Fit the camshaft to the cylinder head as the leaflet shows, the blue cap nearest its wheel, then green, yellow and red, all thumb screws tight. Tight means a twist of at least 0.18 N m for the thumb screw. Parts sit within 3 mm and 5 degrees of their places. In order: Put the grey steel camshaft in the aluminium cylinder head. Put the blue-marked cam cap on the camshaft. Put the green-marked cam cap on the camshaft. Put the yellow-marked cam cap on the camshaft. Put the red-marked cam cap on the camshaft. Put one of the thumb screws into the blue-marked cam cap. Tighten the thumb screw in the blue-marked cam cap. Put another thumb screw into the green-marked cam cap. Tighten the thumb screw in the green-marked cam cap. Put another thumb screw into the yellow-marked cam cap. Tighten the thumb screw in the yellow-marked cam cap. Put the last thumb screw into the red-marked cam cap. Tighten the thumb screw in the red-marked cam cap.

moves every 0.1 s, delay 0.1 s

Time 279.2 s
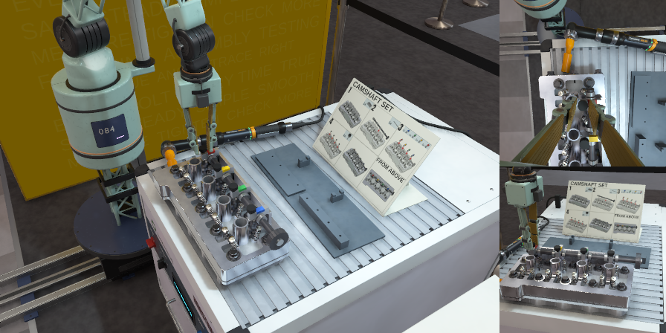C539 R462701524500600500592500540032e424509555

hold
hold
R500500500500501500468
hold
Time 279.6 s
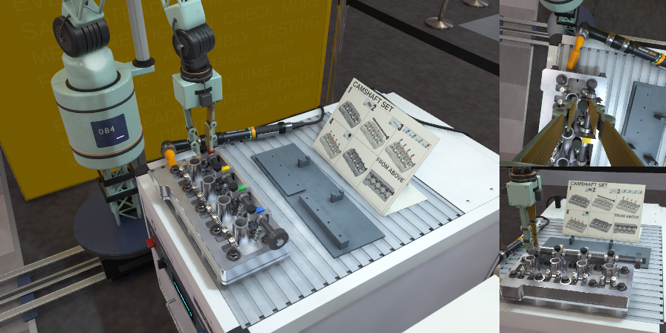C539 R462701524500600500586500550032e424509555

hold
hold
hold
hold
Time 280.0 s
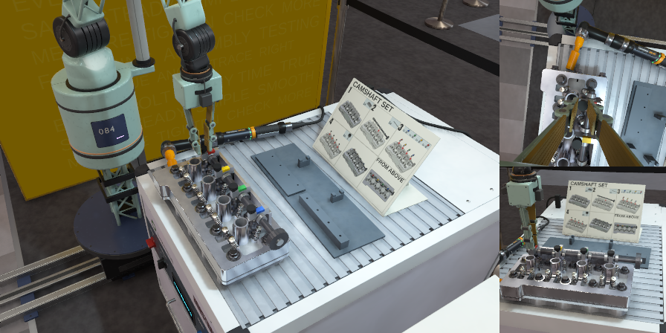C539 R462701524500600500587500550024e424509555

R500500500500506500500
R500500500500522500500
R500500500500536500500
R500500500500542500500
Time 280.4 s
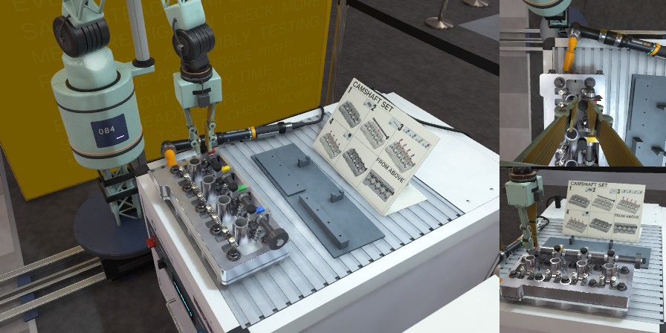C539 R462701524500600500595500532024e424509555

R500500500500543500500
R500500500500543500500
R500500500500542500500
R500500500500542500500
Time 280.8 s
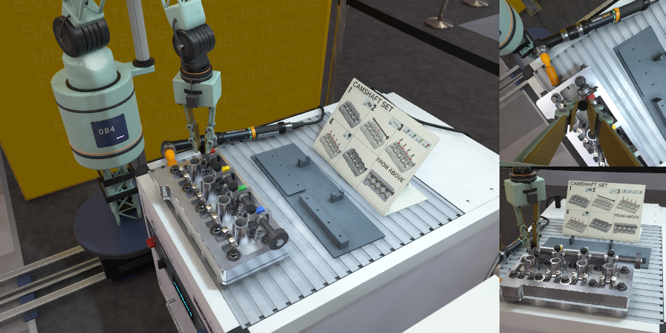C539 R462701524500600500598500478024e424509555

R500500500500543500500
R500500500500543500500
R500500500500542500500
R500499500500542500500
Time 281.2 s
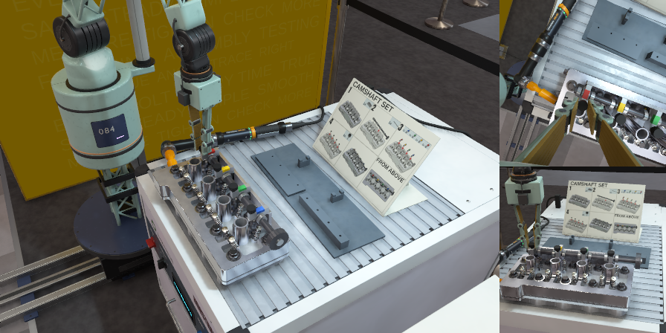C539 R462701524500600500562500421024e424509555

R500499500500543500500
R500499500500543500500
R500499500500542500500
R500499500500542500500
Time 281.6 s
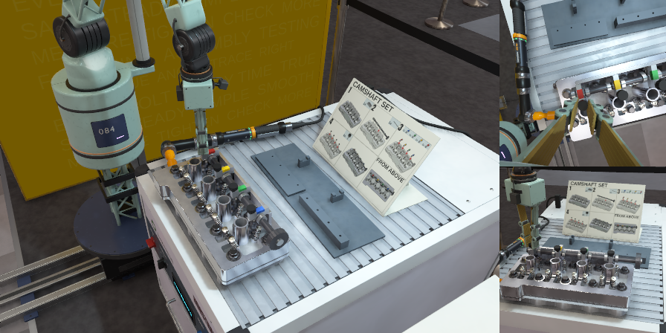C539 R462701524500600500505500400024e424509555

R500499500500543500500
R500499500500543500500
R500499500500542500500
R500499500500542500500
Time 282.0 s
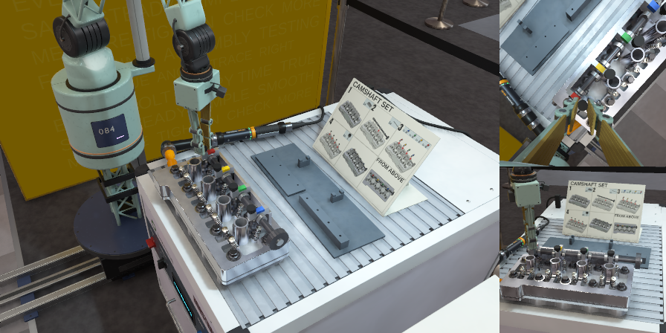C539 R462701524500600500454500411024e424509555

R500500500500543500500
R500500500500543500500
R500500500500542500500
R500501500500542500500
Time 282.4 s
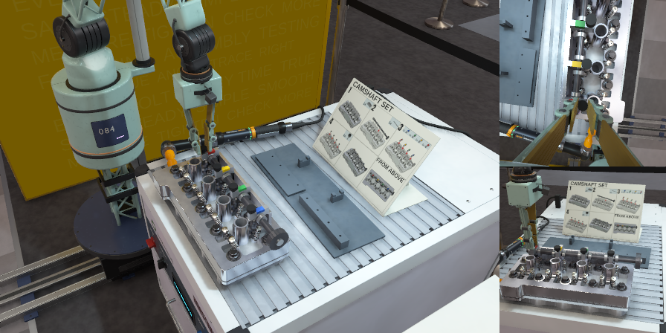C539 R462701524500600500408500461024e424509555

R500501500500543500500
R500501500500543500500
R500502500500542500500
R500502500500542500500
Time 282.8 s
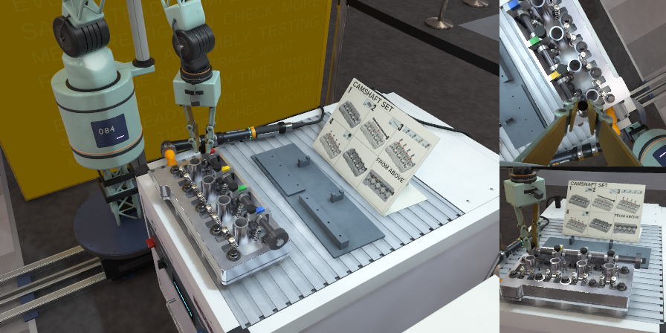C539 R462701524500600500402500521024e424509555

R500503500500543500500
R500503500500543500500
R500503500500542500500
R500503500500542500500
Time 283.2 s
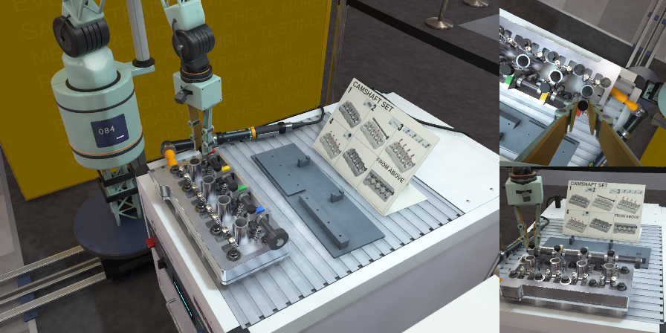C539 R462701524500600500432500573024e424509555

R500503500500542500500
R500503500500543500500
R500503500500543500500
R500503500500543500500
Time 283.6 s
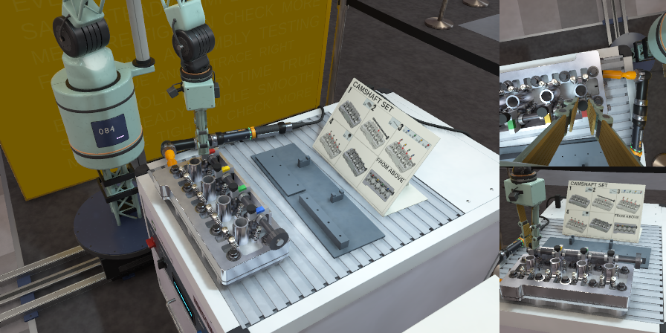C539 R462701524500600500487500599024e424509555

R500503500500542500500
R500503500500540500500
R500503500500527500500
hold
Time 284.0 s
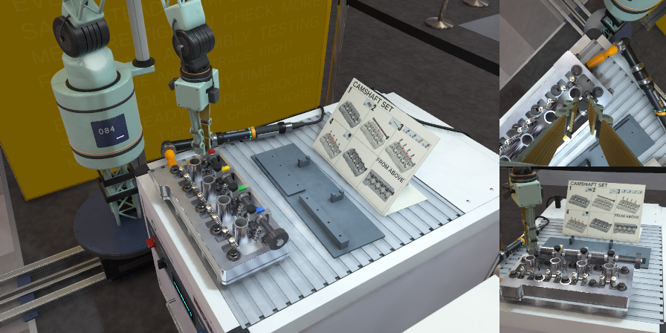C539 R462701524500600500538500593024e424509555

R500503500500502500500
hold
hold
R500503500500499500510
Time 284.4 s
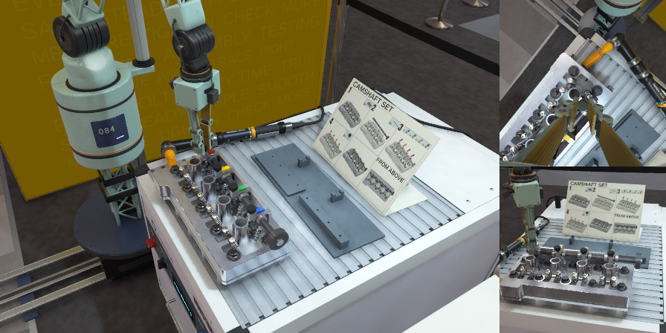C539 R462701524500600500548500588024e424509555

R500503500500499500508
hold
hold
R500500500500498500500
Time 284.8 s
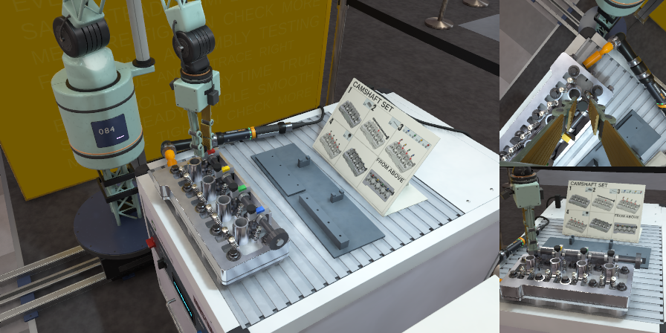C539 R462702524500600500547500588032e424509555

R500500500500485500500
R500500500500469500500
R500499500500459500500
R500500500500457500500
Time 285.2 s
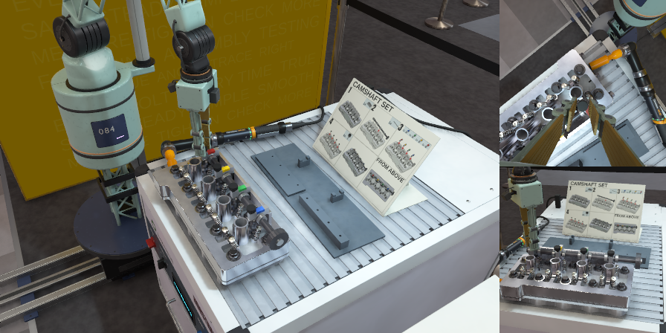C539 R462702524500600500520500598032e424509555

R500500500500457500500
R500500500500457500500
R500500500500458500500
R500500500500458500500
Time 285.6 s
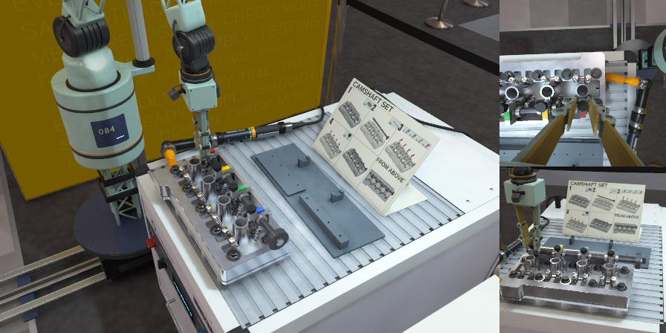C539 R462702524500600500466500594032e424509555

R500500500500458500500
R500499500500457500500
R500499500500457500500
R500500500500458500500
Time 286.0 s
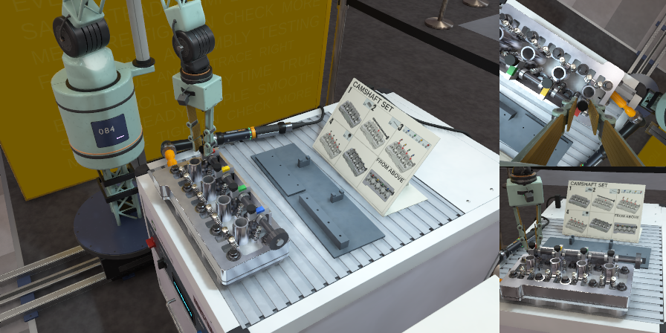C539 R462701524500600500414500551032e424509555

R500500500500458500500
R500500500500458500500
R500499500500457500500
R500500500500457500500
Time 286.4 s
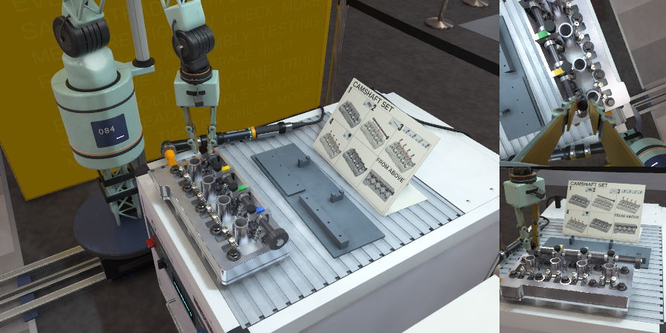C539 R462701524500600500400500501032e424509555

R500500500500457500500
R499500500500458500500
R500500500500458500500
R500500500500458500500
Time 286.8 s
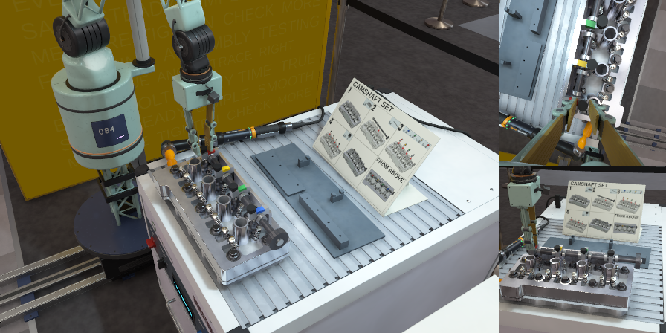C539 R462701524500600500422500437032e424509555

R500500500500458500500
R500500500500457500500
R500499500500457500500
R500499500500458500500
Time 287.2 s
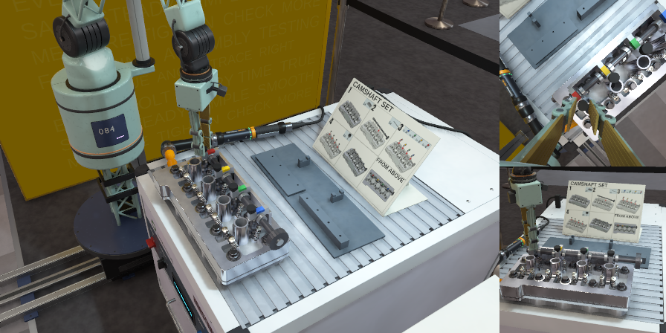C539 R462701524500600500465501406032e424509555

R500499500500458500500
R500500500500458500500
R500500500500457500500
R500500500500457500500
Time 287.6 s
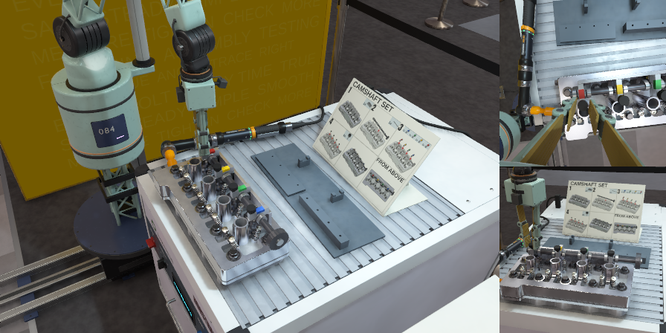C539 R462701524500600501533501406032e424509555

R500500500500458500500
R500500500500458500500
R500500500500458499500
R500499500500458499500
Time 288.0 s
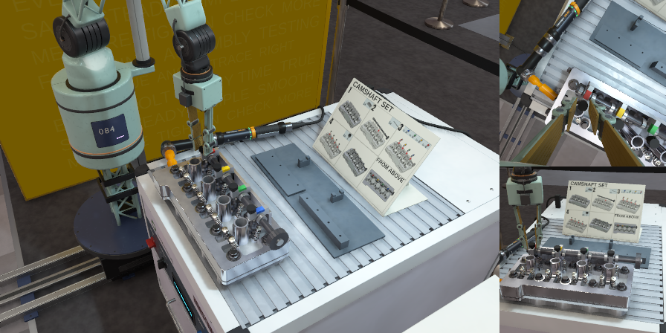C539 R462701524500600501581501442032e424509555

R500500500500458500500
R500500500499457500500
R500500500500457500500
R499499500500458500500
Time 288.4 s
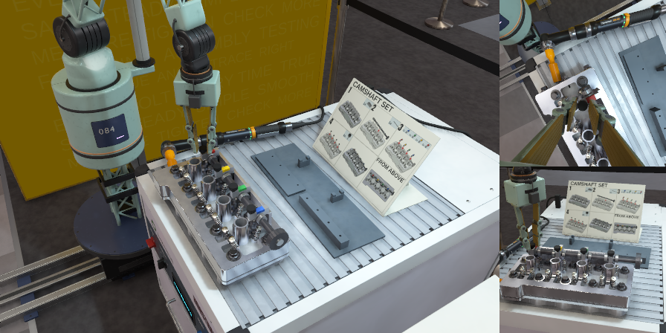C539 R462701524500600500600500499032e424509555

R500499500500458500500
R500500500500467500500
R500500500500483500500
hold
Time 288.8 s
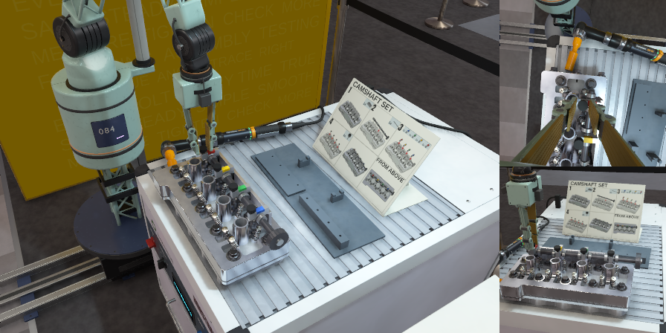C539 R462701524500600500587500549032e424509555

R500500500500500500500
R500500500500500500468
hold
hold
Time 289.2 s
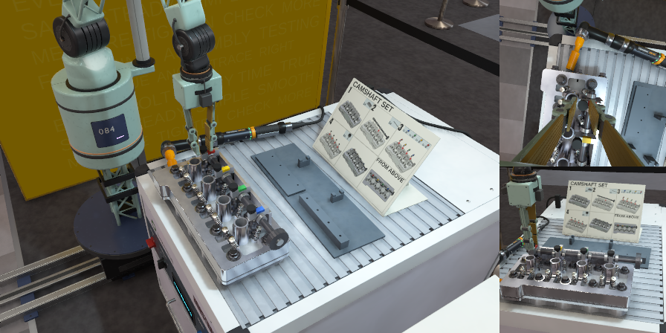C539 R462701524500600500586500550028e424509555

hold
hold
hold
R500500500500509500500
R500500500500526500500
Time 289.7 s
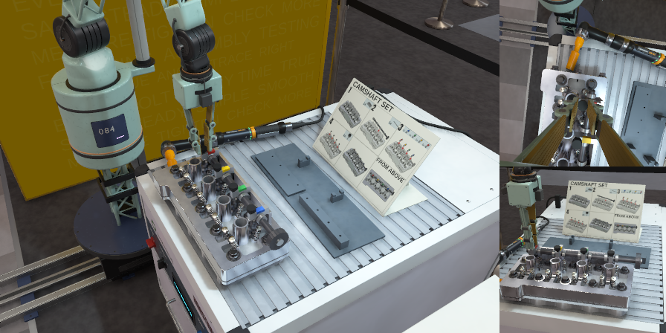C539 R462701524500600500587500550024e424509555

R500500500500538500500
R500500500500542500500
R500500500500543500500
R500500500500543500500
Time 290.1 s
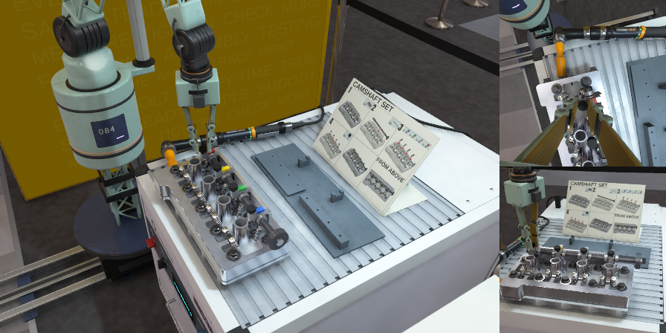C539 R462701524500600500600500506024e424509555

R500500500500542500500
R500500500500542500500
R500500500500543500500
R500500500500543500500
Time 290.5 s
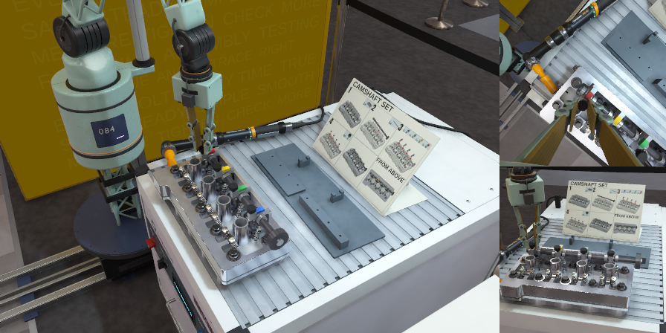C539 R462701524500600500589500455024e424509555

R500500500500542500500
R500500500500542500500
R499500500500543500500
R499500500500543500500
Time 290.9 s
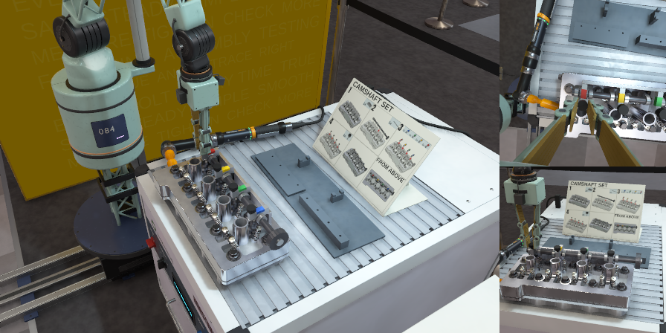C539 R462701524500600500540500408024e424509555

R500500500500542500500
R500500500500542500500
R500499500500542500500
R499499500500543500500
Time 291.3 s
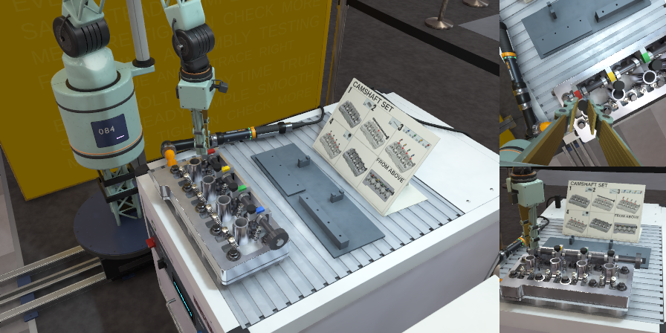C539 R462701524500600500480500402024e424509555

R499499500500543500500
R500499500500543500500
R500500500500542500500
R500500500500542500500
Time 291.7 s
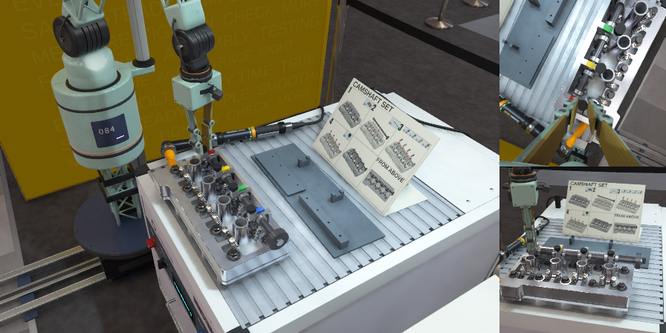C539 R462701524500600500427500432024e424509555

R500500500500542500500
R500501500500543500500
R500501500501543500500
R500502500501543500500
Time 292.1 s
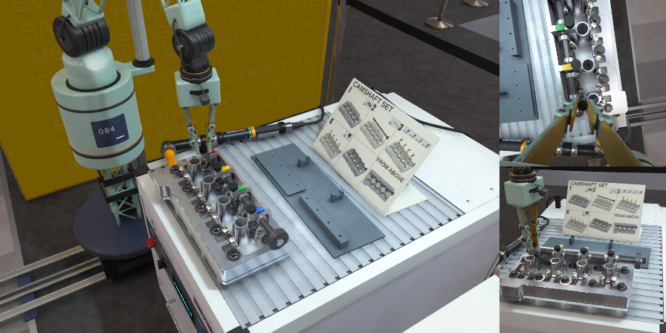C539 R462701524500600500401500486024e424509555

R500502500500542500500
R500502500499542500500
R500503500500542500500
R500503500501542499500
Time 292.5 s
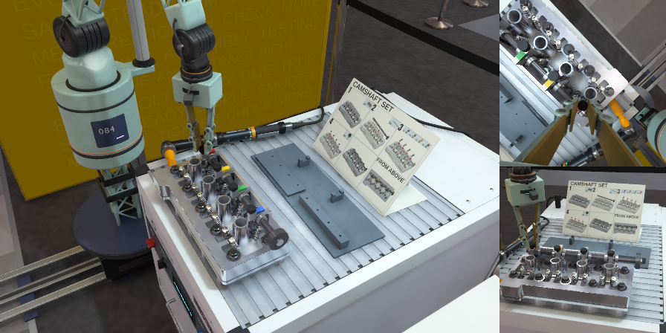C539 R462701524500600499411500545024e424509556

R500503500501543499500
R500503500499543501500
R500503500500542501500
R500503500501542499500
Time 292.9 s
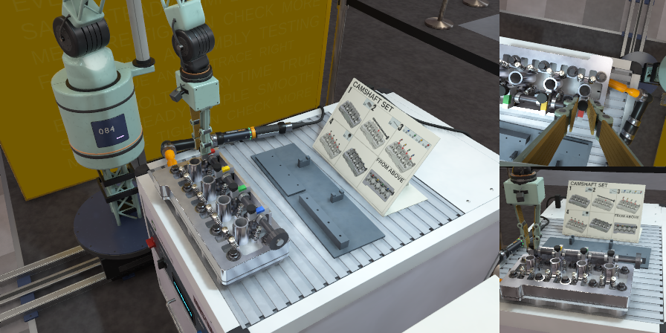C539 R462701524500600500453500588024e424509555

R500503500501543499500
R500503500500543500500
R500503500500543502500
R500503500500538500500
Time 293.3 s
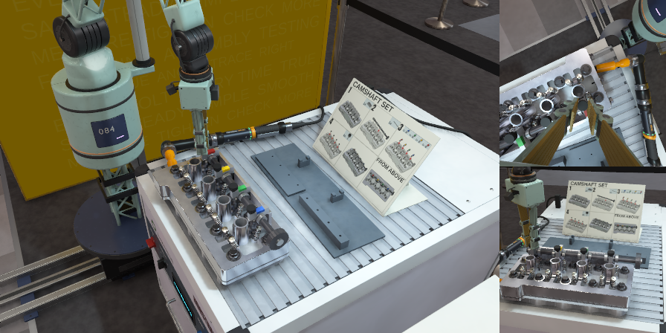C539 R462701524500600500513500599024e424509555

R500503500500524500500
hold
R500503500500501500500
hold
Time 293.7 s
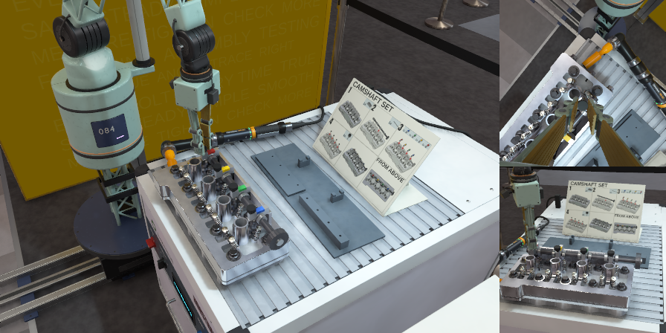C539 R462701524500600500548500588024e424509555

hold
R500503500500499500510
R500503500500499500508
hold
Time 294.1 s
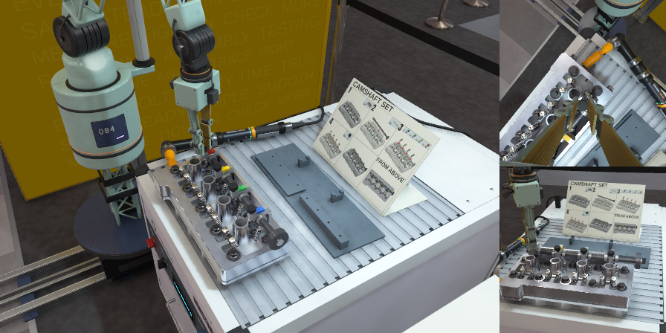C539 R462701524500600500547500588032e424509555

hold
R500500500500496500500
R500500500500482500500
R500500500500466500500
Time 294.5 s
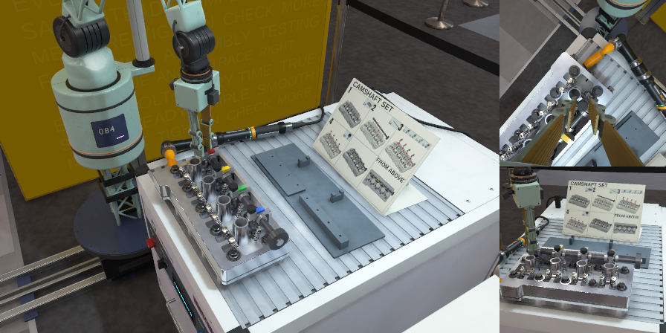C539 R462702524500600500543500590032e425509555

R500499500500458500500
R500500500500457500500
R500500500500458500500
R500500500500458500500
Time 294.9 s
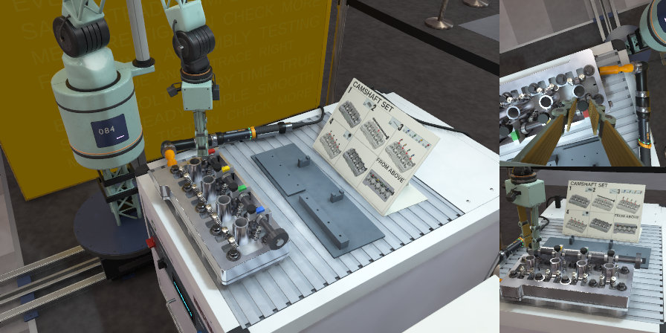C539 R462702524500600500486500599032e424509555

R500499500500457500500
R500499500500457500500
R500500500500458500500
R500500500500458500500
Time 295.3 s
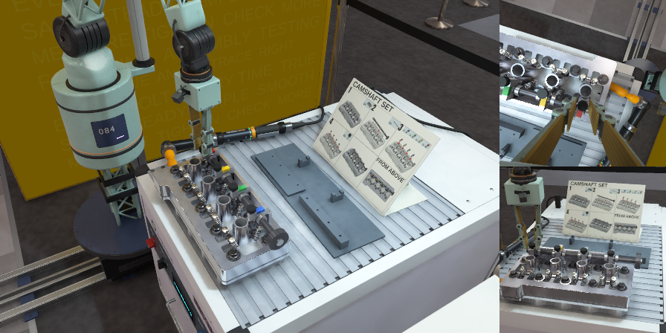C539 R462701524500600500432500573032e424509555

R500500500500458500500
R500500500500457500500
R500500500500457500500
R500500500500457500500
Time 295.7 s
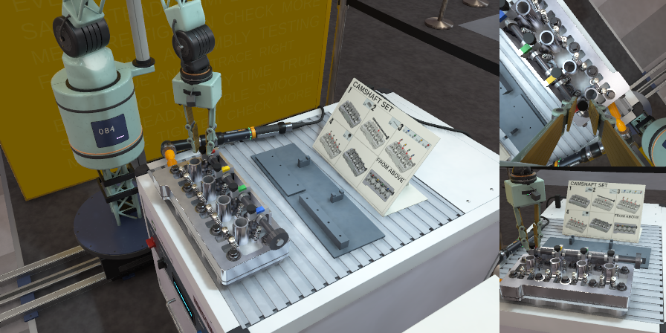C539 R462701524500600500404500528032e424509555

R500499500500458500500
R500500500500458500500
R500500500500458500500
R500500500500458500500
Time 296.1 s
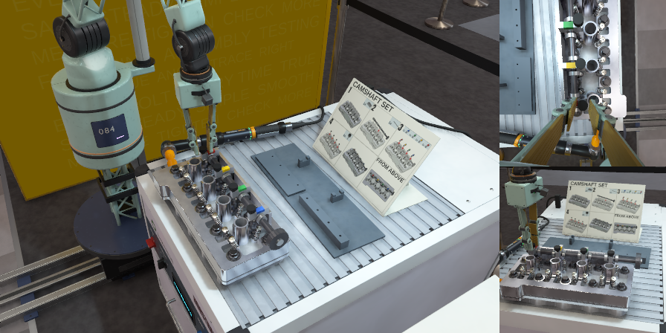C539 R462701524500600500408500461032e424509555

R500499500500457500500
R500499500500457500500
R500500500500457500500
R500500500500458500500
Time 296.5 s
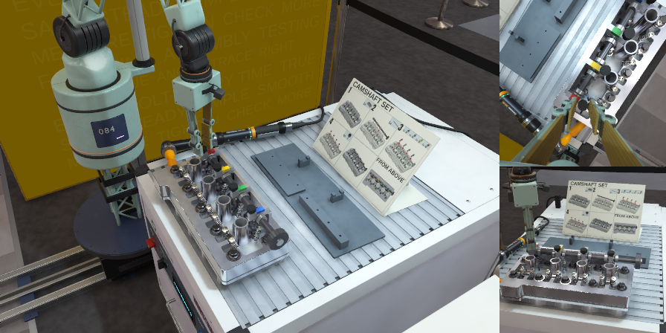C539 R462701524500600500448500415032e424509555

R500500500500458500500
R500500500500458500500
R500500500500457500500
R500499500500457500500
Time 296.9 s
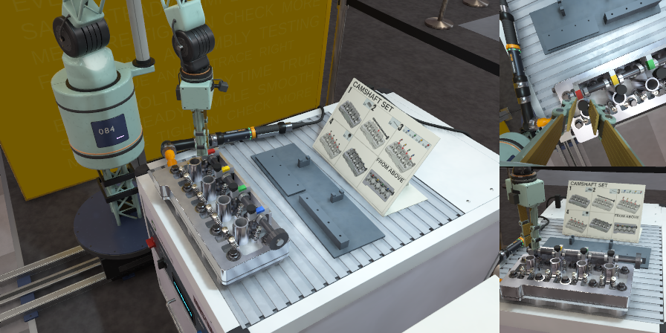C539 R462701524500600501506501400032e424509555

R500499500500458500500
R500500500500458500500
R500500500500458500500
R500500500500458500500
